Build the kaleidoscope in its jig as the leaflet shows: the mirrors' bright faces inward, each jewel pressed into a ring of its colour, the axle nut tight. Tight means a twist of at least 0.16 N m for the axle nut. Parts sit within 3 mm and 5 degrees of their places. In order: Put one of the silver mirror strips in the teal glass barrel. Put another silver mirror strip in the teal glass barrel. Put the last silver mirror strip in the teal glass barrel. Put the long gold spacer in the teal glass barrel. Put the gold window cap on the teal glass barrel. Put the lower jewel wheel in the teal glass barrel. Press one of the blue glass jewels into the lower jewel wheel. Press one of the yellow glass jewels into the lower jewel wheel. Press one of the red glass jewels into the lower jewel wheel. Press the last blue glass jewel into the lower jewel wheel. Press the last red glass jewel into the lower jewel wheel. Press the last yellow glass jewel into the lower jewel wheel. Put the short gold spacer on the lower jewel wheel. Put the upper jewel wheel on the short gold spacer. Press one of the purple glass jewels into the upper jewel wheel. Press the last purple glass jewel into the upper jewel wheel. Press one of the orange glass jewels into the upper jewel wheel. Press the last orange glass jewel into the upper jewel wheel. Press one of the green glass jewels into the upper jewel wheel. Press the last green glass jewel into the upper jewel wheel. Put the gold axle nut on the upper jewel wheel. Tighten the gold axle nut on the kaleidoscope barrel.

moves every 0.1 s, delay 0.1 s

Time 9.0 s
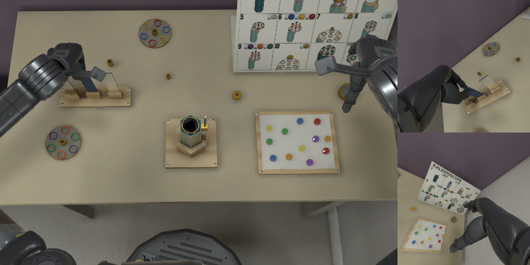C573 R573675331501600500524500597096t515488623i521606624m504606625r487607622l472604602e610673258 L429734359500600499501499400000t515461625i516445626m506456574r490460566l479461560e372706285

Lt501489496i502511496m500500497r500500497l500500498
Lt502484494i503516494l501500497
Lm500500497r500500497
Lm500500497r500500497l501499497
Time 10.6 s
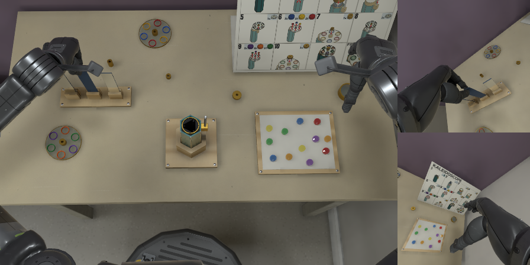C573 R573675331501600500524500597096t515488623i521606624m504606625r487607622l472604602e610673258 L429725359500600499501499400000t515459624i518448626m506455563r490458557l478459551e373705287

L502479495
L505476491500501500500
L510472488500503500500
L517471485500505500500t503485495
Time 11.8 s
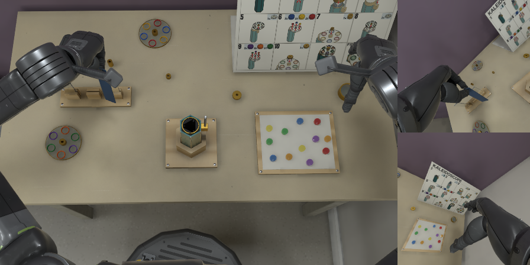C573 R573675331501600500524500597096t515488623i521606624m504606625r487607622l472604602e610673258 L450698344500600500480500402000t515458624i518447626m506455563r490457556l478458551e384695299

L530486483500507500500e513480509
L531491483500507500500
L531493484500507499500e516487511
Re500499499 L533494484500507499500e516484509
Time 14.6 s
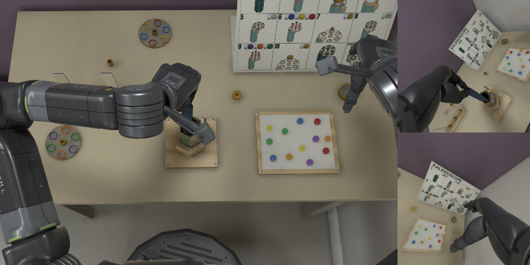C573 R574675331500600500524500597096t515488623i521606624m504606625r487607622l472604602e610673258 L495693324502600502455503411000t516459624i518448626m506455563r490457556l478458551e412676314

L498501498505492497500
L498502498504494498500e499497499
L499504498503496499500e498495498
L499506498e496495497
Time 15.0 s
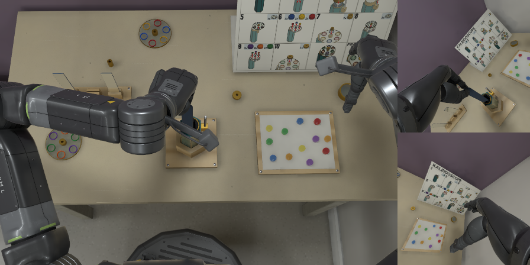C573 R574675331500600500524500597096t515488623i521606624m504606625r487607622l472604602e610673258 L495694324504600509464510407000t516459624i518448626m506455563r490457556l478458551e412675314

Re500501500 L499507498
L499506499e497499499
hold
hold
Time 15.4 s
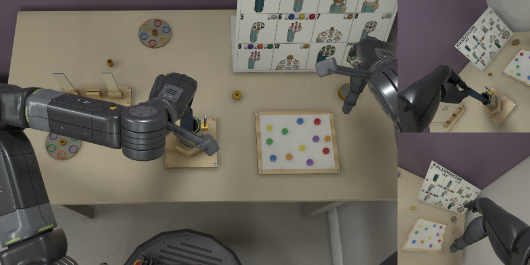C573 R574676331500600500524500597096t515488623i521606624m504606625r487607622l472604602e610673258 L495697323504599510466511407000t517459624i518448626m506455563r490457556l478458551e411674313

hold
hold
hold
L500501500
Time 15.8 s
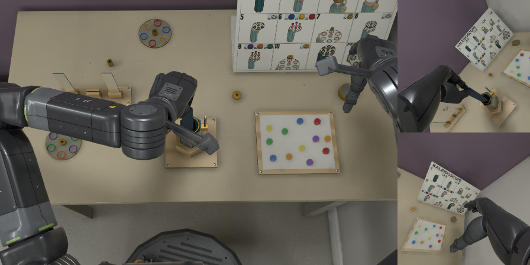C573 R574675331501600500524500597096t515488623i521606624m504606625r487607622l472604602e610673258 L495696323504599510465511407000t517459624i518448626m506455563r490457556l478458551e411673313

L501502501
L501503500
L501502500500501500500
L500501499
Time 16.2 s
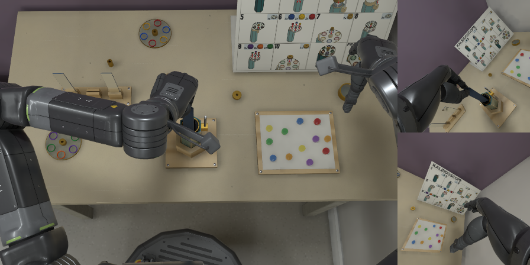C573 R574675331500600500524500597096t515488623i521606624m504606625r487607622l472604602e610673258 L495698324505599510465511407000t517459624i518448626m506455563r490457556l478458551e411674313

hold
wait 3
L499500499
L499501500
L499501500
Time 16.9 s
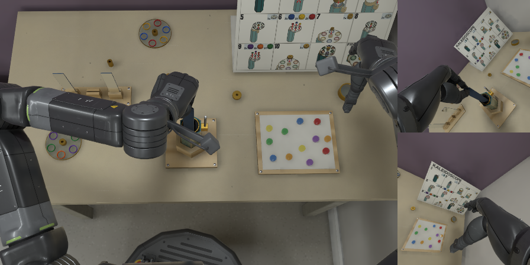C573 R574675331501600500524500597096t515488623i521606624m504606625r487607622l472604602e610673258 L495698324505599510465511407000t517459624i518448626m506455563r490457556l478458551e411674313

L499501499
hold
L499501499
hold
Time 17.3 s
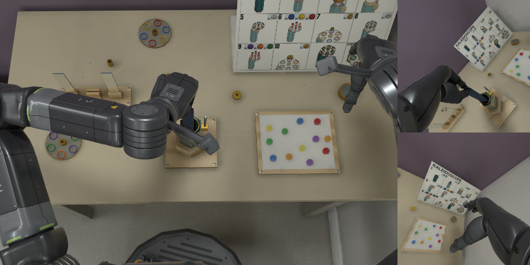C573 R574675331501600500524500597096t515488623i521606624m504606625r487607622l472604602e610673258 L495699324505599510465511407000t517459624i518448626m506455563r490457556l478458551e411675313

L500501499
L500501499
hold
L499500499
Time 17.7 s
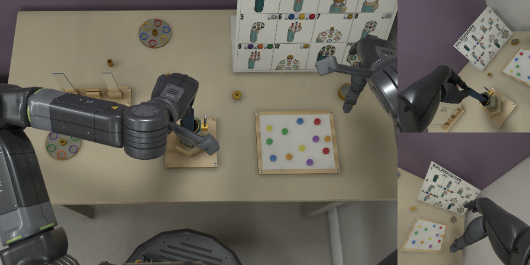C573 R574675331501600500524500597096t515488623i521606624m504606625r487607622l472604602e610673258 L495700324505599510465511407000t517459624i518448626m506455563r490457556l478458551e411675313

L499501499
hold
L499500499
L499500499
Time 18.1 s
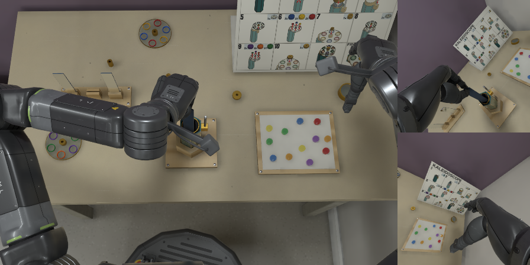C573 R574675331501600500524500597096t515488623i521606624m504606625r487607622l472604602e610673258 L495700324504599510465511407000t517459624i518448626m506455563r490457556l478458551e411676313

L499501499
hold
L500500499
L500500499
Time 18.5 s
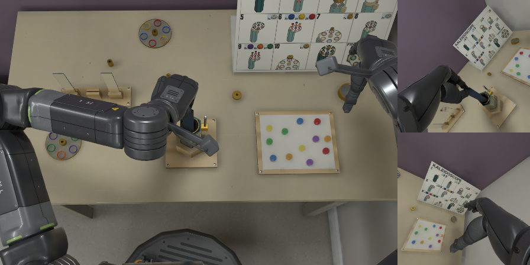C573 R574675331501600500524500597096t515488623i521606624m504606625r487607622l472604602e610673258 L495701324504599510465511407000t517459624i518448626m506455563r490457556l478458551e410676313

hold
L499501499
hold
L499501499
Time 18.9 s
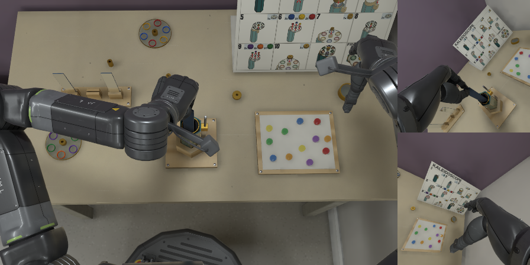C573 R574675331500600500524500597096t515488623i521606624m504606625r487607622l472604602e610673258 L495701324504599510465511407000t517459624i518448626m506455563r490457556l478458551e410676313

hold
hold
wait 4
L499500499
L499503498
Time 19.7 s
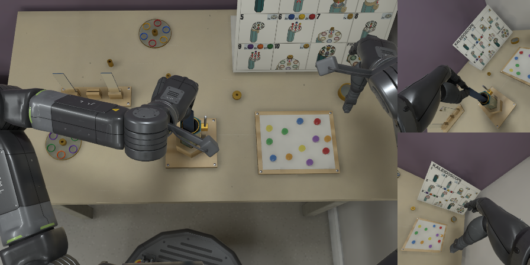C573 R574675331501600500524500597096t515488623i521606624m504606625r487607622l472604602e610673258 L495702324505599510465511407000t517459624i518448626m506455563r490457556l478458551e410676313

L499505498
L500505498
L500505499
L499505499t505486495
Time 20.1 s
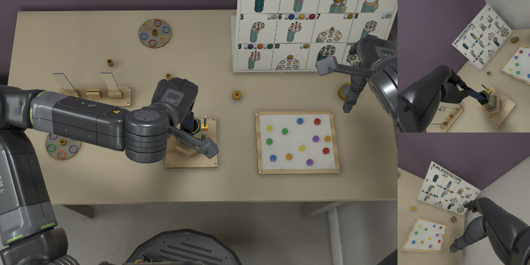C573 R574675331501600500524500597096t515488623i521606624m504606625r487607622l472604602e610673258 L495704324505599510465511407000t517459624i518448626m506455563r490457556l478458551e410677313

L499505498
L499505498
L499505499
L499505499
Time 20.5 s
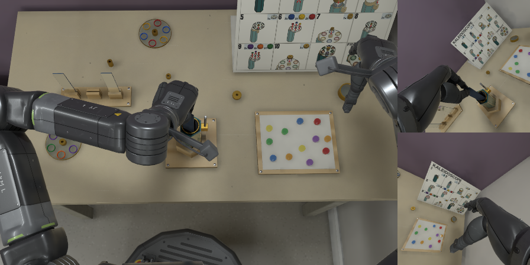C573 R574675331501600500524500597096t515488623i521606624m504606625r487607622l472604602e610673258 L495707323505599510465511407000t517459624i518448626m506455563r490457556l478458551e410679314

L499505499
L500505499
L500505499
L499504498
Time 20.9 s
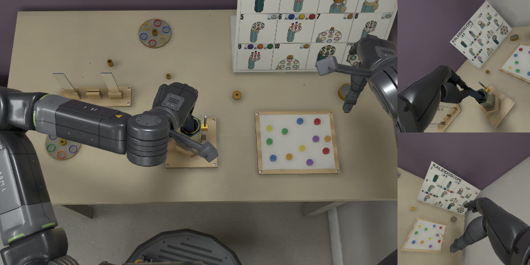C573 R574675331501600500524500597096t515488623i521606624m504606625r487607622l472604602e610673258 L495710324504599510465511407000t517459624i518448626m506455563r490457556l478458551e410681314

L499504498
L499505499
L499505499
L499505499
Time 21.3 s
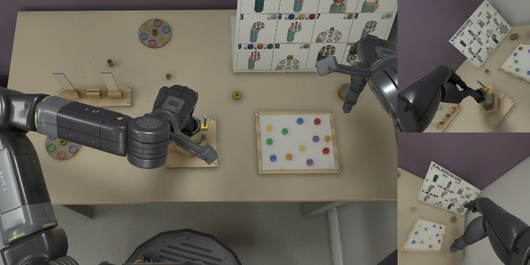C573 R574675331501600500524500597096t515488623i521606624m504606625r487607622l472604602e610673258 L495712323505599510465511407000t517459624i518448626m506455563r490457556l478458551e409682314

L500505499
L500505499
L500504499
L499504499
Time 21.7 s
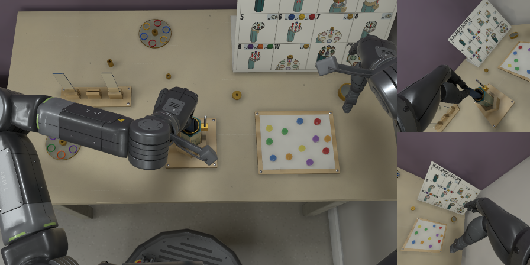C573 R574675331501600500524500597096t515488623i521606624m504606625r487607622l472604602e610673258 L495714323504599510465511407000t517459624i518448626m506455563r490457556l478458551e409683314

L499505499
L500505499
L500505499
L500505499e499500500
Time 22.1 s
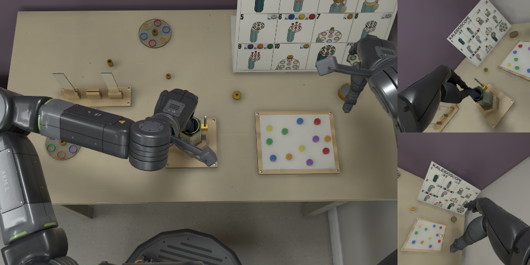C573 R574675331501600500524500597096t515488623i521606624m504606625r487607622l472604602e610673258 L495716323505599510465511407000t517459624i518448626m506455563r490457556l478458551e409685314

L499505499
L499504499
L499505499
L499505499
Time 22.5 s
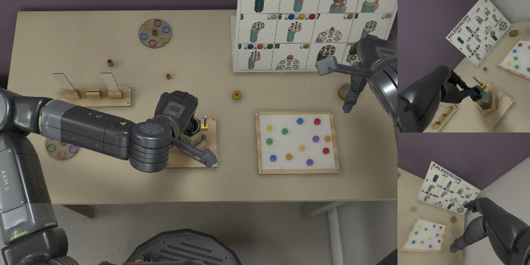C573 R574675331501600500524500597096t515488623i521606624m504606625r487607622l472604602e610673258 L495719323505599510465511407000t517459624i518448626m506455563r490457556l478458551e409685314

L500505499
L500505499
L500505499
L499505499
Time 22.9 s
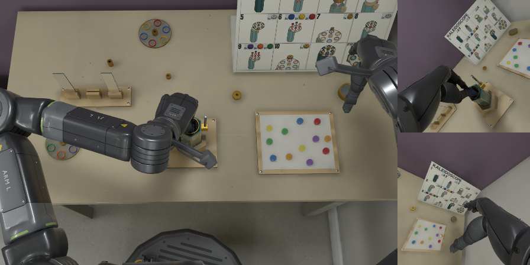C573 R574675331501600500524500597096t515488623i521606624m504606625r487607622l472604602e610673258 L495721323504599510465511407000t517459624i518448626m506455563r490457556l478458551e409687314

L499505499
L499505499
L499505500
L499505500
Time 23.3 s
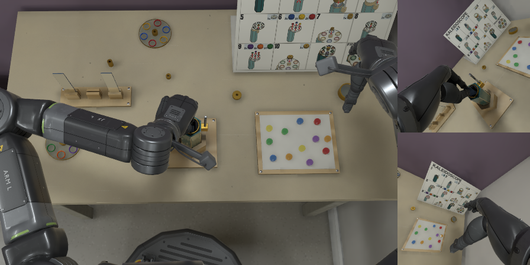C573 R574675331501600500524500597096t515488623i521606624m504606625r487607622l472604602e610673258 L495724323505599510465511407000t517459624i518448626m506455563r490457556l478458551e409688314

L499505499
L500505499
L500505499
L500505499
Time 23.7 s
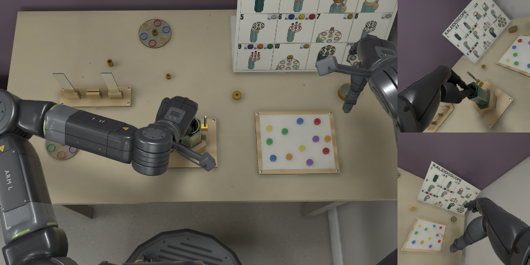C573 R574675331501600500524500597096t515488623i521606624m504606625r487607622l472604602e610673258 L495726323504599510465511407000t517459624i518448626m506455563r490457556l478458551e408690314

L499505499
L499505499
L499504499
L500503499
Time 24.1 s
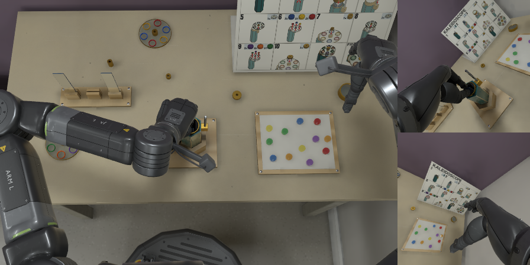C573 R574675331501600500524500597096t515488623i521606624m504606625r487607622l472604602e610673258 L495729323505599510465511407000t517459624i518448626m506455563r490457556l478458551e408691314

L500502499
L500501499
hold
L499500499
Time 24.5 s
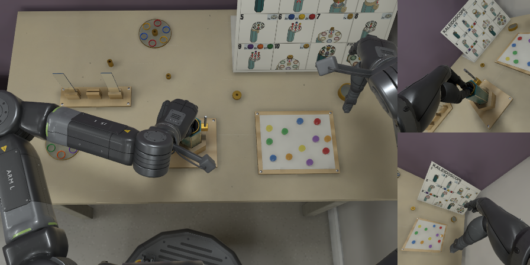C573 R574675331501600500524500597096t515488623i521606624m504606625r487607622l472604602e610673258 L495730323505599510465511407000t517459624i518448626m506455563r490457556l478458551e408692314

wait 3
Lt502493498i500508497
Lt501500500i500501500
Lt500501500i500499500
Lt501501500i501498500
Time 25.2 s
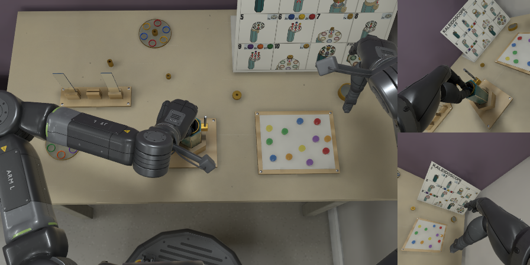C573 R574675331500600500524500597096t515488623i521606624m504606625r487607622l472604602e610673258 L495730323505599510465511407000t517460625i517447626m506455563r490457556l478458551e408692314

Lt500502500i500498500
Lt501502499i500495500
Lt500506499i498487500m500501504r500502504l500502503
Lt499507499i498485499m500501506r500501503l500501503
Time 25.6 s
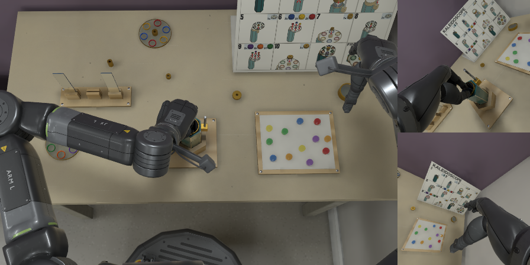C573 R574675331501600500524500597096t515488623i521606624m504606625r487607622l472604602e610673258 L495730323505599510465511407000t516463625i518447626m506455563r490457556l478458551e408692314

Lt499504500i498491497r500502507l501502506
L500499499t499500500i499500499m500500504r500500504l501501502
Li499504500r500500504l501502504
Lm500500502r500500502l501501503
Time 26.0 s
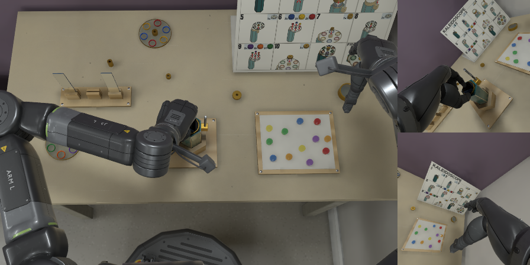C573 R574675331501600500524500597096t515488623i521606624m504606625r487607622l472604602e610673258 L495730323505599510465511407007t516468624i516436625m506456569r490459562l478460556e408692314

Lm500500502r500500502l500501504
Lm500500502r500500502l500500502
L499497499m500500502r500500502
L499493499m500500502r500501501
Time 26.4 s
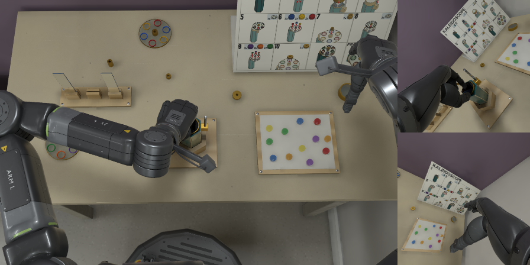C573 R574675331501600500524500597096t515488623i521606624m504606625r487607622l472604602e610673258 L495730323505599510465511407004t516467624i515439625m507456571r490459565l479461559e408692314

L499488500m500500502r500501501
L497484501500499500500m500500502
L494483502498497501500e498487499
L490484504495495502500
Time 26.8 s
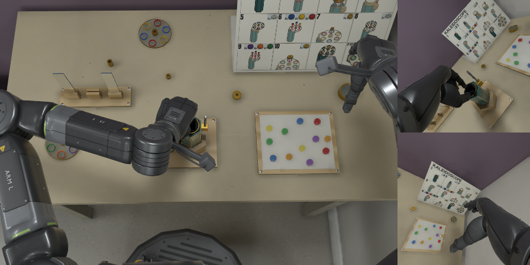C573 R574675331501600500524500597096t515488623i521606624m504606625r487607622l472604602e610673258 L495726324504599510465511407004t516467624i515439625m507457573r490460566l479461559e408690314

L488486506494495502500
L488489506495495502500
L490491505496496502500
L493493503497497501500
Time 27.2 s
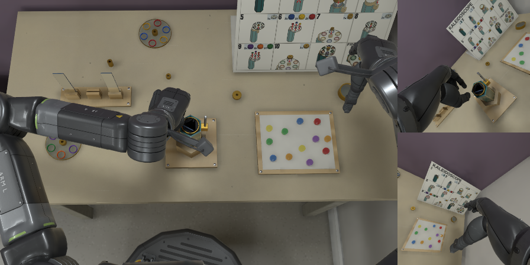C573 R574675331501600500524500597096t515488623i521606624m504606625r487607622l472604602e609673258 L490721326501600503471503404004t516467624i515439625m507457574r490460566l479461559e406686313

L495495502498498501500
hold
hold
hold
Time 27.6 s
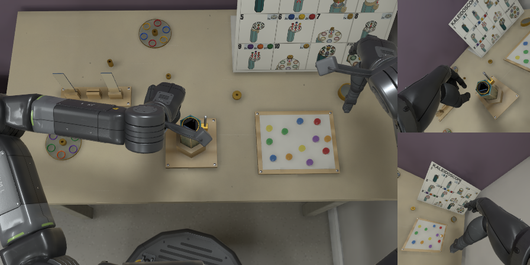C573 R573675331501600500524500597096t515488623i521606624m504606625r487607622l472604602e609673258 L488719327500600499474499403004t516467624i515439625m507457574r490460566l479461559e405685313

L493500504500498500500t500503500i500498500
L485500510501496500500
L476501517502494500500
L471502521503492500500
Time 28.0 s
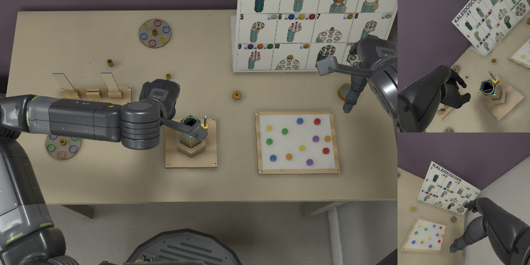C573 R574675331500600500524500597096t515488623i521606624m504606625r487607622l472604602e609673258 L484719330500600500478500402007t515469624i516438625m507456574r490460566l479461559e403686312

L468502523503491499500
L467502524503492499500
L467502524503492500500e477502485
L468502523503491500500
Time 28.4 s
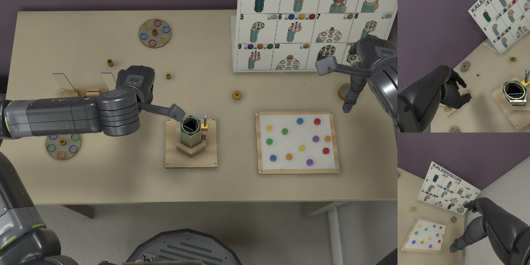C573 R573675331501600500524500597096t515488623i521606624m504606625r487607622l472604602e610673258 L471721340500600504490504401008t515469624i516437625m507456574r490460566l479461559e393688306

L468501522503491500500
L467503523503491500500
L467502523503492500500
L468502523503492500500
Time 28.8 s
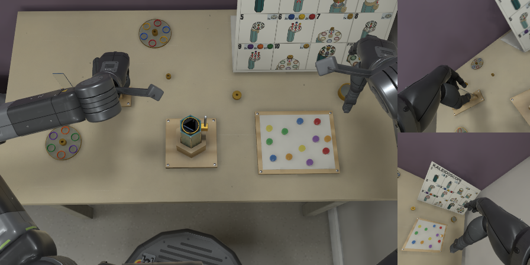C573 R573675331501600500524500597096t515488623i521606624m504606625r487607622l472604602e610673258 L457722349500600508503508400008t515469624i516437625m507456574r490460566l479461559e385689300

L469504522504491500500
L472507520504492500500
L482513512502495500500
L492518505
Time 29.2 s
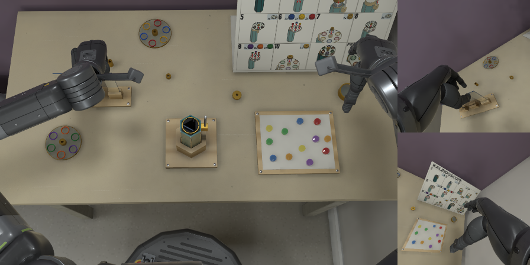C573 R573675331501600500524500597096t515488623i521606624m504606625r487607622l472604602e610673258 L445725358499599512514512402008t515469624i516437625m507456574r490460566l479461559e379692295

L498519501
L499514500e498502499
Re500499499 L500509499
L501506499
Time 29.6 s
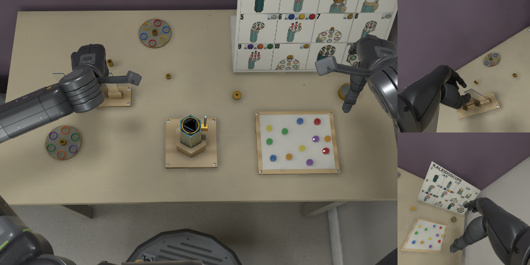C573 R573675331501600500524500597096t515488623i521606624m504606625r487607622l472604602e609673258 L443732359499599512515512402008t515469624i516437625m507456574r490460566l479461559e378694294

L501504499
L500504498
L500503498
hold
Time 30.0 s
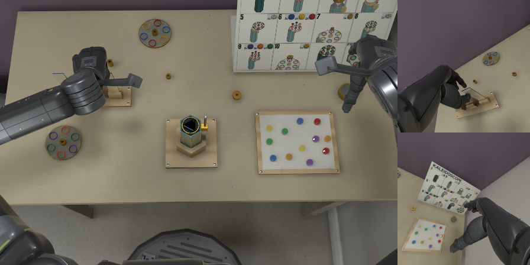C573 R573675331501600500524500597096t515488623i521606624m504606625r487607622l472604602e610672258 L444735359499599512515512402008t515469624i516437625m507456574r490460566l479461559e378695294

hold
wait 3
L501497499
hold
L501498499
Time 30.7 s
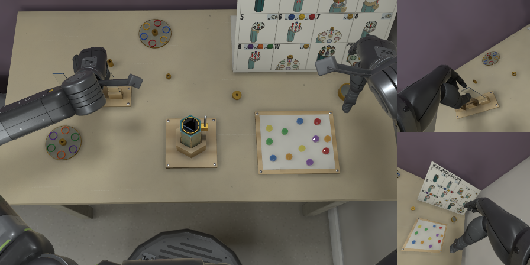C573 R573675331501600500524500597096t515488623i521606624m504606625r487607622l472604602e610672258 L444735359499599512515512402008t515469624i516437625m507456574r490460566l479461559e378695294

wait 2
Lt500498500i500501500
Lt500496500i500503500
hold
Lt499497500i500504500
L500498500t499497500i500504500
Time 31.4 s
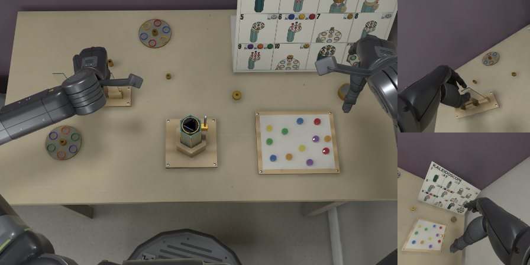C573 R573675331501600500524500597096t515488623i521606624m504606625r487607622l472604602e610672258 L444735359499599512515512402004t516466624i516440625m507456574r490460566l479461559e378695294

hold
Lt500497500i500504500
Lt500497500i500504500
Lt500497500i500504500
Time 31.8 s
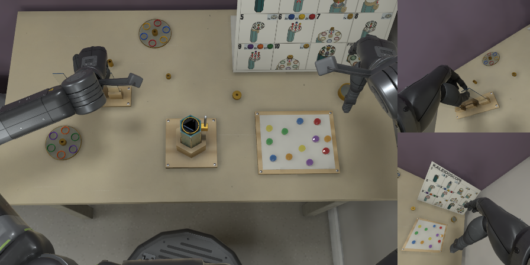C573 R573675331501600500524500597096t515488623i521606624m504606625r487607622l472604602e610672258 L444734359499599512515512402000t515463624i516444625m507456574r490460566l479461559e378695294

Lt500497500i500504500
Lt500496500
Lt501498499i501503499
Lt501493497i502509496m500500498r500500498l500499498
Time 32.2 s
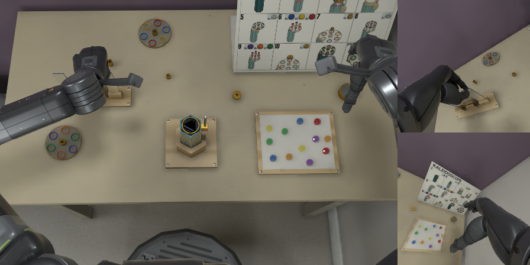C573 R573675331501600500524500597096t515488623i521606624m504606625r487607622l472604602e610672258 L444734359499599512515512402000t515461624i516447626m507456574r490460566l479461559e378695294

Lt502488495i503513494m500500497r500500497l501500497
Lt501487495i502513494m500500497l501500497
Li501512495m500500497r500500497l501499497
Lm500500497r500500497l501500498
